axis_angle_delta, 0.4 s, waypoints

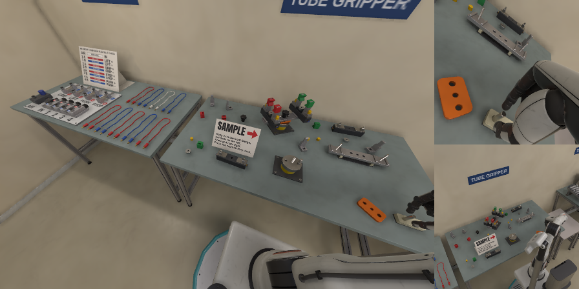R 431 -446 57, 0 0 -100, 100 1 0, 13, tips 21 42 176, 22 90 178, 9 62 99, -14 58 89, -31 56 80. Base. Camera 13 184 644, 61 25 -76, 38 -93 0

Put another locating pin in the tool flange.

position: -0.1 0.2 0.1; rotation: -0.04 -0.24 0.97 0.9; thumb: 0.0 0.1 0.0; index: 0.0 0.0 0.0; middle: 0.0 0.0 0.4; ring: 0.0 0.0 0.5; little: 0.0 0.0 0.4
base: 0.0 0.0 0.0
